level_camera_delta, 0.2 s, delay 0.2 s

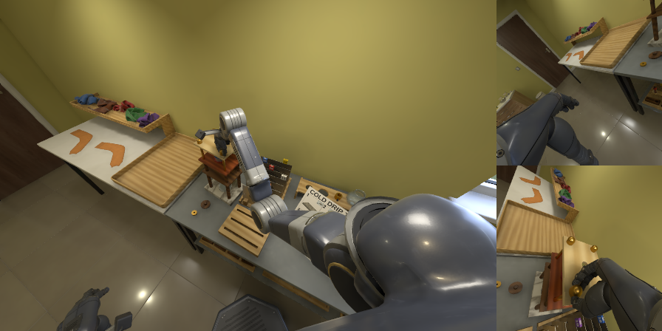R -111 474 545, 0 100 0, -44 0 90, 15, tips 13 32 124, 25 62 125, 6 61 125, -9 40 61, -20 39 55. L -380 606 28, -9 99 10, 67 13 -73, 96, tips 15 12 123, 21 -106 124, 4 -106 125, -13 -107 122, -28 -104 102. Base. Head -26 46. Camera 861, 0 72 70, 100 0 0

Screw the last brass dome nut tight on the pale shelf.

R499500500499593499486t505515495i498490497m500495498r499501496l500502497 L500500500t500500500 B500500500
